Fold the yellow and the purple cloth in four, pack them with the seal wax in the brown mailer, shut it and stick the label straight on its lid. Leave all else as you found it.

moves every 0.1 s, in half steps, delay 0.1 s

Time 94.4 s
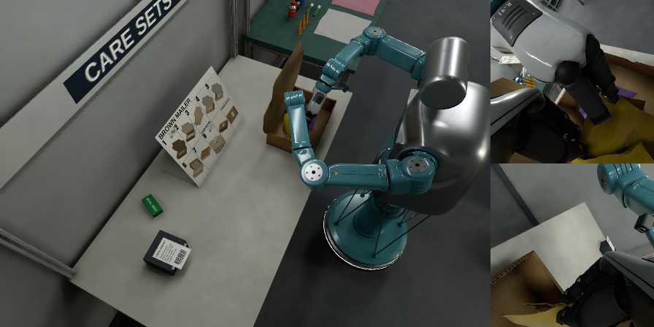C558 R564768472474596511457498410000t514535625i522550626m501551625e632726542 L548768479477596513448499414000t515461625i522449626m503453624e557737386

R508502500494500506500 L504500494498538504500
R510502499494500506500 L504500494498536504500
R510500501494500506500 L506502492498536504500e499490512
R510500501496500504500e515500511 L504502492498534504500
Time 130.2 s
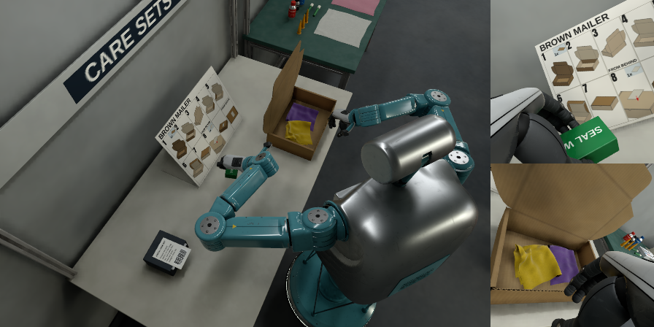C558 R591768456501600500459501591034t515522624i521572626m504572625e671730456 L489772416492595531597515481040t515483624i522428625m504428625e476733336

L613496556496548498500e516512575
L609496548494552498500e515504561
L598492540494554498500e513498547
L590490529494558496500
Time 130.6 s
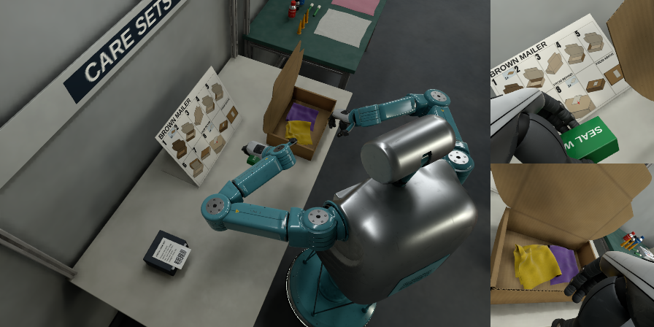C558 R591768456501600500459501591034t515522624i521572626m504572625e671730456 L513771428503596528585512449040t515483624i522428625m504428625e479736352

L585490521492560496500
L583488517492562498500
L577488516494558498500
L549494509496536498500
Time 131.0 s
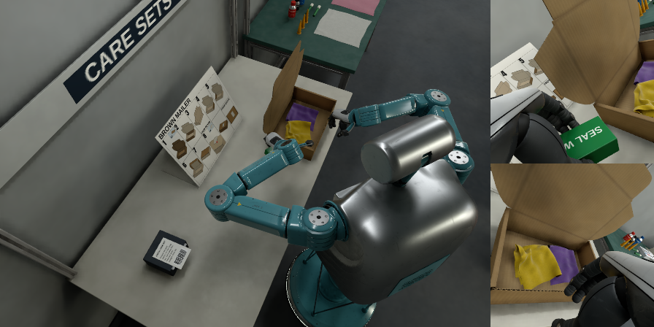C558 R591768456501600500459501591034t515522624i521572626m504572625e671730456 L532769433514597518555508417040t515483624i522428625m504428625e481735359

L516498503498514498500
hold
hold
B500499501
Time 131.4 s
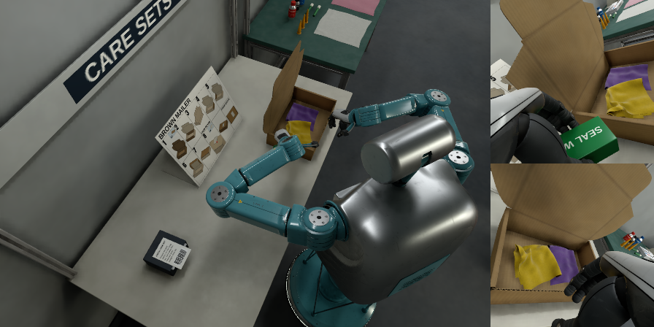C558 R591768456501600500459501591034t515522624i521572626m504572625e671730456 L539768434517598514541506409040t515483624i522428625m504428625e482735361

B501495504
B502488509
B503480516
B504472523
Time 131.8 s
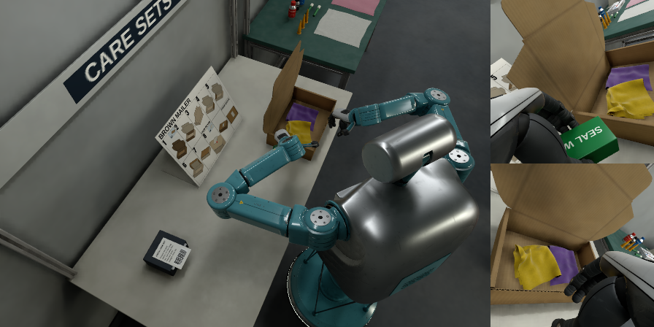C558 R592768457501600500457501590034t515522624i521572626m504572625e672730458 L539768434517598514542505409040t515483624i522428625m504428625e484735360

B505464530
B506457536
B507450541
B509445545
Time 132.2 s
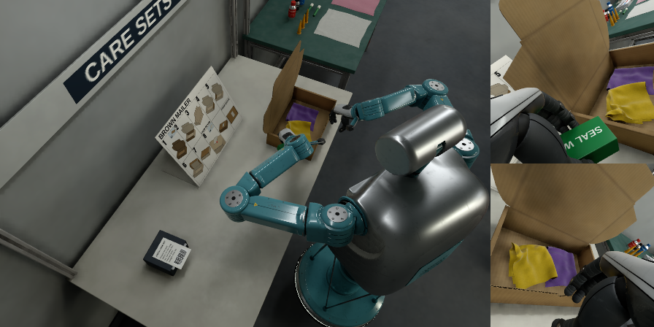C558 R594768463501600500450501586034t515522624i521572626m504572625e674730471 L544768436516598515550506414040t515483624i522428625m504428625e495735357

B510441549
B511437552
L500500500 B511434554
B511432556
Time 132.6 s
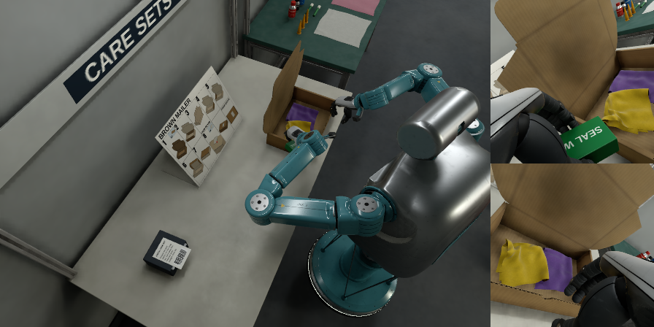C558 R597768474501600500437501578034t515522624i521572626m504572625e675730494 L551768440513598518562506422040t515483624i522428625m504428625e515735355

B512432556
B512432556
B511433555
B511436554
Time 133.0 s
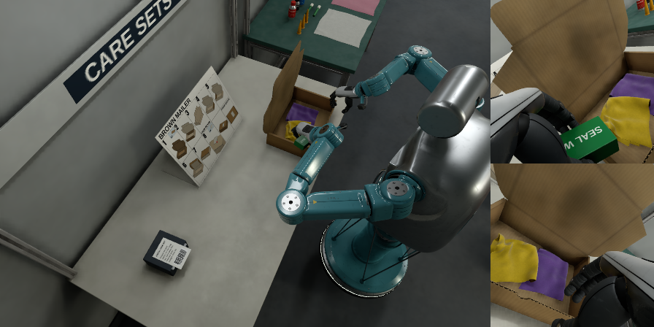C558 R599768487501600500425501566034t515522624i521572626m504572625e672730520 L560768446510598520575506434040t515483624i522428625m504428625e538735356

B510439551
B509443547
Lt502483497i499510498m500505499 B508448542
B507455537
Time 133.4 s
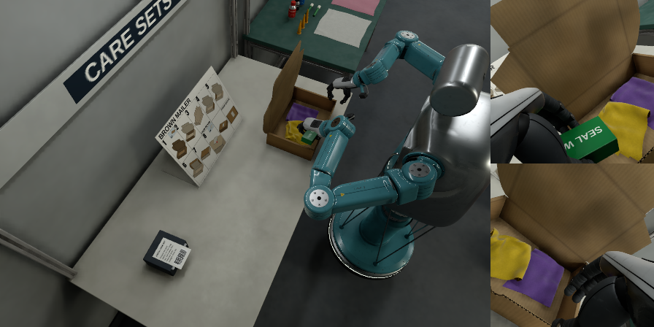C558 R598768499501600500416501553034t515522624i521572626m504572625e665730543 L566768452507598521584505446040t515483624i522428625m504428625e559735360

B506461532
B505468527
B503476520
B502485513
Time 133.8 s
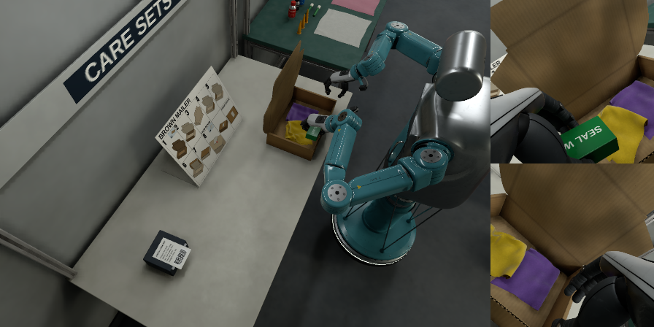C558 R597768507501600500411501545034t515522624i521572626m504572625e659730558 L570768457505598521589505455040t516483624i521427625m504428625e572735364

B501493506
hold
hold
hold
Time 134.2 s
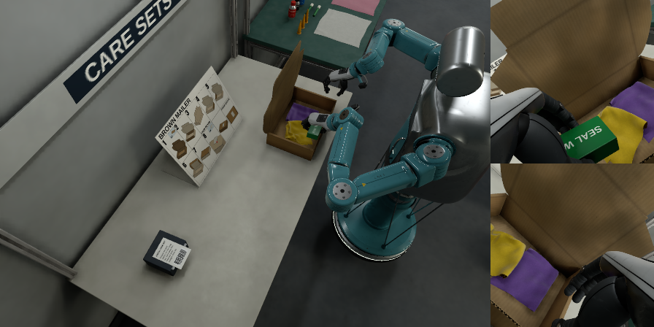C558 R596768509501600500409501542034t515522624i521572626m504572625e657730561 L570768458504598521590505457040t516483624i521427625m504428625e575735365

hold
R491454513507502512500t500498500i500501500m500501500 L484514537
R481410523511502525500t500493500i500507500m500507500 L466528574
R476390527514502531500t500492500i500508500m500507500 L459536588
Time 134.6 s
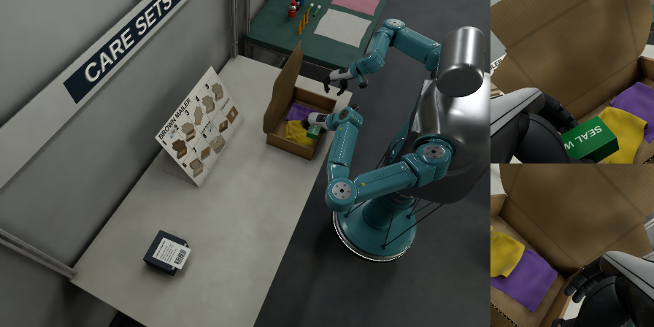C558 R596765509498600502410497543034t515522624i521572626m504572625e657729561 L569769461504598522590505457040t516483624i521427625m504428625e574735368

R474394528514502531500m500506500e504450504 L459538584
R467394522514502527500 L466544572
R459398518513502523500 L475552559502498502500
R449402511509502518500 L484562541e508528536
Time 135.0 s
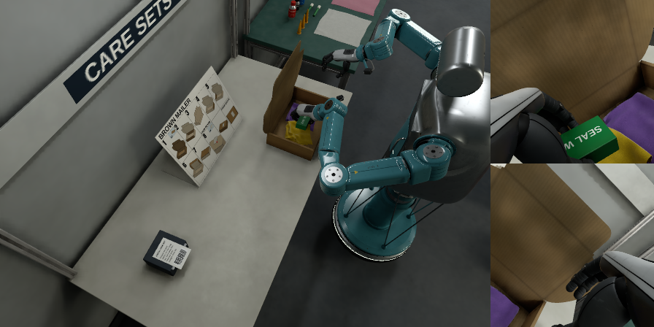C558 R589742516476596512414473543049t515515624i521579626m504579625e658718562 L561777478505598521590505457040t516483624i521427625m504428625e573740384

R438404502505502512500 L489570527e509528522
R427406490502500506500 L491568519
R421410484 L495562512
R423414484 L496548506
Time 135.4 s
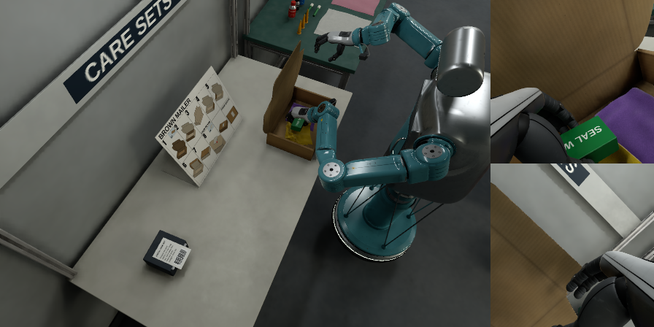C558 R576721516468593517417464542050t515514624i521580626m504580625e651709556 L558791485504598521591505458040t516483624i521427625m504428625e575746390

R431420486e465450452 L498536502
R457450490 L498522500t500484497i500511498m500506498
R484482497
hold
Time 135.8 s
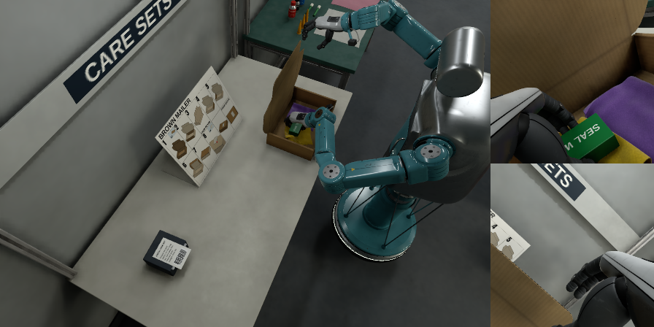C558 R562705514468593517417464542050t515514624i521580626m504580625e643699546 L558799486504597522590506458040t516483624i521427625m504428625e576750391

hold
R500502500500500502500
hold
hold
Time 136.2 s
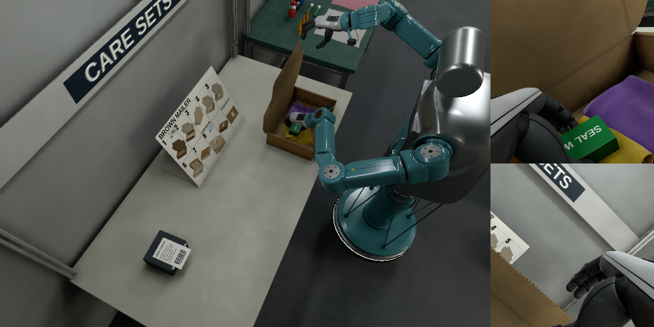C558 R562705514467593517417463542050t515514624i521580626m504580625e643699546 L558799486504597522591506458040t515483624i521428625m504428625e576751391

Lt501488498i500506499m500503499
L500498500t500499500i500496500m500494500
Lt500508500i500487500m500488500
Lt500511500i500486500m500487500
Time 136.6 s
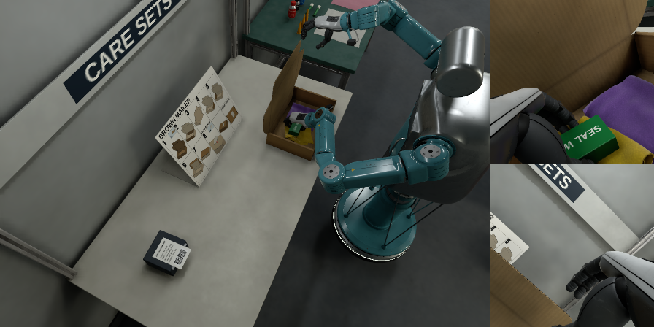C558 R562705514467593517417463542050t515514624i521580626m504580625e643700546 L558799486504597522591506458043t515483624i521425625m504425625e576751391

Li500489500m500490500
Lt500505500i500496500
Lm500498500
hold
L500494500
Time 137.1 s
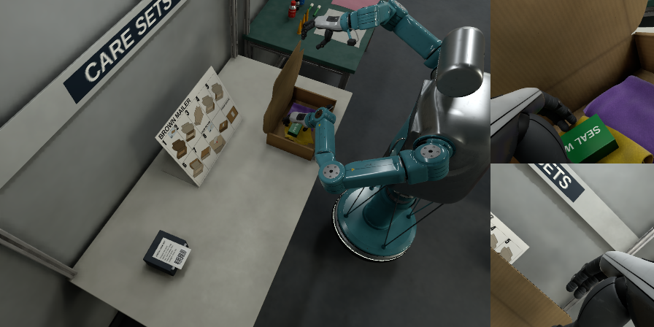C558 R562705514467593517417463542050t515514624i521580626m504580625e643700546 L558799486504597522591506458065t515494624i521413625m504413625e576750391

R498500498 L500486500
R475508487 L500464500
R445518475500500498500 L500444500e488468499
R430526468 L495428490502500498500
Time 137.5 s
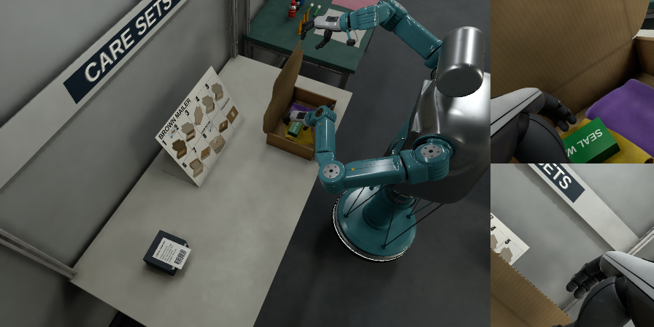C558 R560706513467593517417463542050t515514624i521580626m504580625e642700545 L558795486504597522590506458065t515494624i521413625m504413625e576749391

R430528470500500498500 L493420478
R445534477 L485420455506502496500
R461540488 L478426433512502493500
R474546497 L469430414516502491500e504464396
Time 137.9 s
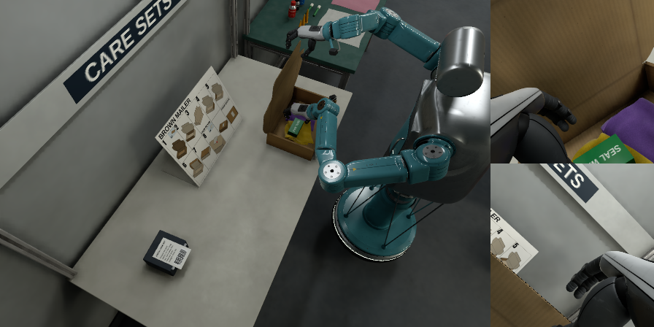C558 R546712507469594516416465542050t515514624i521580626m504580625e634701535 L556779481505597524590506458065t515494624i521413625m504413625e573741385

R482544503 L465430404515502489500
R492532504498500500500 L464428400517502487500
L464430400517502487500
R500502500 L459426406519502489500
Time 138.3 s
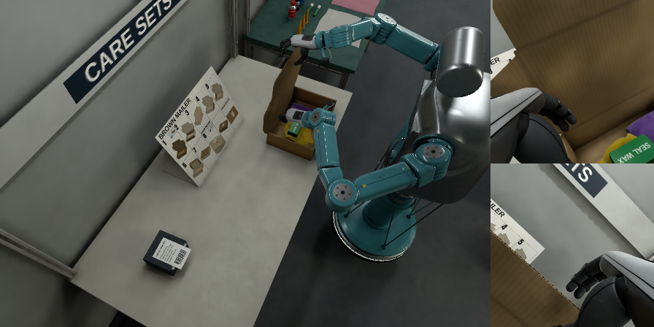C558 R542721507469594516416465542050t515514624i521580626m504580625e632706534 L549764462513593535590504457065t515494624i521413625m504413625e576734362

L447424419521500487500
L433422442523502485500
L420420464525502483500
L413426485525502483500
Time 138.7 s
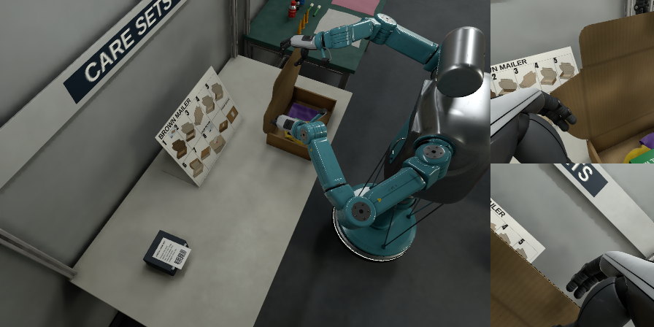C558 R542721507469594516416465543050t515514624i521580626m504580625e632707535 L539747445522584549590502457065t515494624i521413625m504413625e582728348

L414440499523502485500
L415468521518502491500e468492566
L418494541510500495500
L444506537
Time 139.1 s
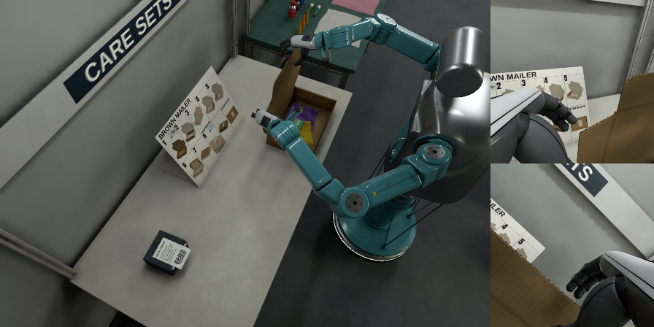C558 R542721507469594516416465543050t515514624i521580626m504580625e632707535 L521734445531572561589499455065t515494624i521413625m504413625e576727358

L477508519500498500500
hold
hold
hold
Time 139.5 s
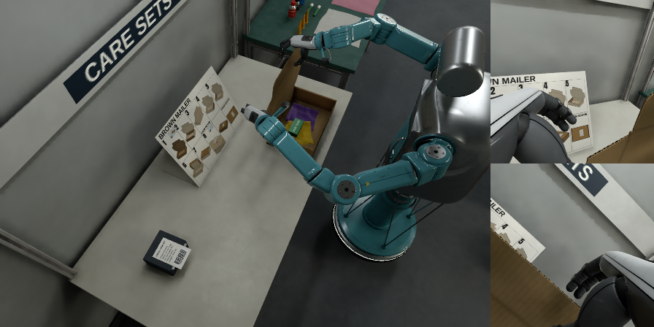C558 R542721507469594516416465543050t515514624i521580626m504580625e632707535 L514735450532571563589499455065t515494624i521413625m504413625e573726366

hold
hold
hold
L498500500
hold
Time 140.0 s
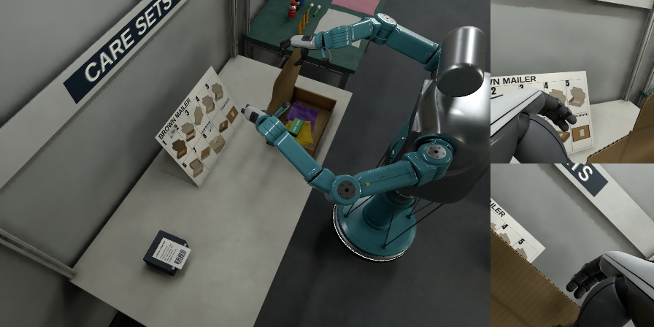C558 R542721507469594516416465543050t515514624i521580626m504580625e632706535 L514735450532571563589500455065t515494624i521413625m504413625e573726366

hold
hold
Rt500505500i500495500m500496500
Rt500506500m500495500
Ri500494500
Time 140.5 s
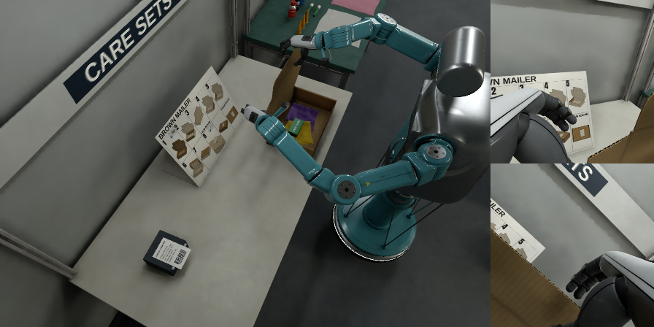C558 R542721507469594516416465543046t515516624i521577626m504578625e632706535 L513735450532571563589500455065t515494624i521413625m504413625e573726366

Rt500504500i500494500m500495500
Rt500503500i500494500m500495500
Rt500503500i500494500m500495500
Rt500503500i500494500m500495500
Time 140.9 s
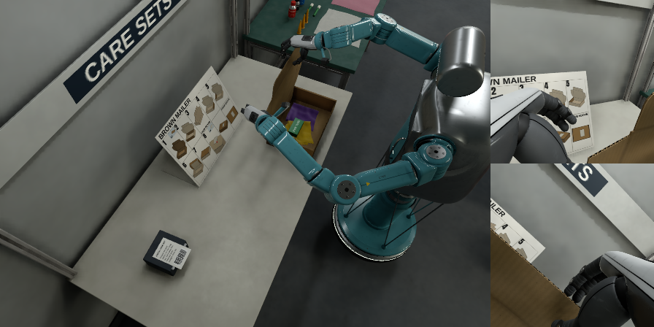C558 R542721507469594516416465543034t515521624i521570626m504571625e632706535 L513735450532571563589500455065t515494624i521413625m504413625e573726366

Rt500504500i500494500m500495500
Rt500504500i500494500m500495500
Rt500504500i500494499m500495500
Rt500504500i500493499m500495500
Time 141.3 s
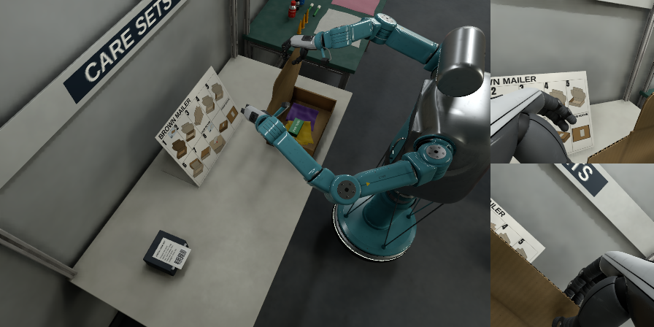C558 R542721507469594516416465543023t515525624i521563626m504565625e632706535 L513735450532571563589500455065t515494624i521413625m504413625e573726366

Rt500504500i500494500m500495500
Rt500504500m500495500
Rt500505500i500496500m500495500
Rt500505500i500494500m500495500
